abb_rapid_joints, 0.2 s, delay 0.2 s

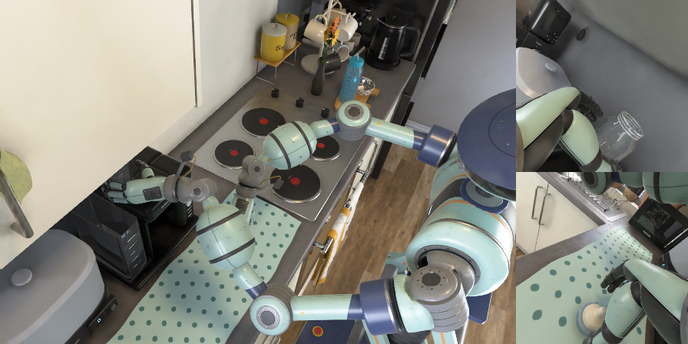R joints 92 1 -111 61 -46 48 121, 554 136 966, 0 0 -100, -18 98 0, 83, tips 15 -2 124, 21 95 126, 4 96 126, -13 96 122. L joints 58 22 -27 80 -8 -61 123, 820 292 1222, 92 -30 -24, -31 -95 0, 78, tips 15 0 124, 21 -93 126, 4 -94 126, -13 -94 122. Torso joints 461. Camera 218 770 1985, 30 -63 -72, -86 -50 7
T_ROB_R: MoveAbsJ [92.3,0.9,-110.8,61.3,-45.5,48.4,121.4], vmax, fine, tool0;
T_ROB_R: g_MoveTo 82.7;
T_ROB_R: Set_thumb [14.7,-2.1,124.4];
T_ROB_R: Set_index [20.9,95.5,125.5];
T_ROB_R: Set_middle [4.0,95.7,125.5];
T_ROB_R: Set_ring [-12.9,95.9,121.9];
T_ROB_L: MoveAbsJ [58.0,22.3,-26.8,79.6,-8.5,-61.1,122.8], vmax, fine, tool0;
T_ROB_L: g_MoveTo 78.3;
T_ROB_L: Set_thumb [14.9,0.0,124.5];
T_ROB_L: Set_index [21.0,-93.0,125.7];
T_ROB_L: Set_middle [3.8,-93.6,125.8];
T_ROB_L: Set_ring [-12.7,-93.8,121.7];
Set_torso [460.8];

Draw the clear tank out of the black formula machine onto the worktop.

T_ROB_R: MoveAbsJ [100.9,10.3,-109.7,73.9,-44.5,50.3,125.6], vmax, fine, tool0;
T_ROB_R: g_MoveTo 83.2;
T_ROB_R: Set_thumb [14.8,-2.0,124.4];
T_ROB_R: Set_index [20.9,95.7,125.5];
T_ROB_R: Set_ring [-12.9,96.1,121.9];
T_ROB_L: MoveAbsJ [54.2,28.5,-24.2,93.9,-3.5,-76.2,117.6], vmax, fine, tool0;
T_ROB_L: g_MoveTo 78.4;
T_ROB_L: Set_thumb [14.5,0.4,124.5];
T_ROB_L: Set_middle [3.8,-93.4,125.8];
T_ROB_L: Set_ring [-12.8,-93.6,121.7];
Set_torso [464.2];
